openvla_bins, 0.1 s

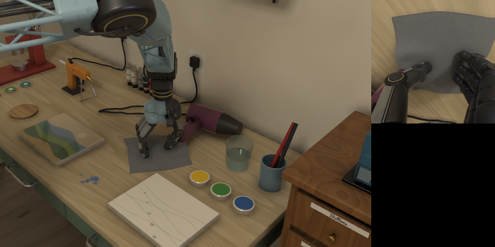R -72 68 1314, -2 85 53, -98 10 -19, 49, tips 0 -14 176, 30 59 178, 0 59 178, -30 58 178. Camera 1534, 2 -84 -53

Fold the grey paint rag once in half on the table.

127 128 128 128 124 125 93 128 127 128 128 128 128 128 128 128 128 128 128
